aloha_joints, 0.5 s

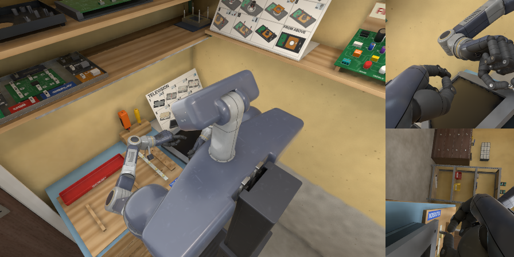R joints 99 29 -93 93 93 -100 -153, 341 -171 886, 46 63 -62, -75 65 10, 0, tips 18 36 107, 19 55 108, 7 44 67, -10 42 60, -21 40 54. L joints 1 50 -60 50 116 -65 -89, 442 -177 932, -18 -55 -81, 24 78 -58, 0, tips 33 -78 95, 28 -109 122, 5 -40 64, -10 -37 59, -22 -38 55. Torso joints 635. Base. Camera -147 290 1828, 49 -50 -72, -72 -70 -1
[0.010, 0.871, -1.041, 0.876, 2.017, -1.143, -1.553, 0.00, 0.033, -0.078, 0.095, 0.028, -0.109, 0.122, 0.005, -0.040, 0.064, -0.010, -0.037, 0.059, -0.022, -0.038, 0.055, 1.730, 0.509, -1.629, 1.620, 1.621, -1.738, -2.676, 0.00, 0.018, 0.036, 0.107, 0.019, 0.055, 0.108, 0.007, 0.044, 0.067, -0.010, 0.042, 0.060, -0.021, 0.040, 0.054, 0.635, 0.000, 0.000, 0.000]

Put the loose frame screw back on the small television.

[0.010, 0.870, -1.041, 0.877, 2.017, -1.142, -1.552, 0.00, 0.033, -0.078, 0.095, 0.028, -0.109, 0.122, 0.005, -0.040, 0.065, -0.010, -0.037, 0.059, -0.022, -0.037, 0.055, 1.809, 0.551, -1.729, 1.608, 1.691, -1.673, -2.816, 0.01, 0.018, 0.038, 0.106, 0.019, 0.053, 0.107, 0.007, 0.044, 0.067, -0.010, 0.042, 0.060, -0.021, 0.040, 0.054, 0.635, 0.000, 0.000, 0.000]
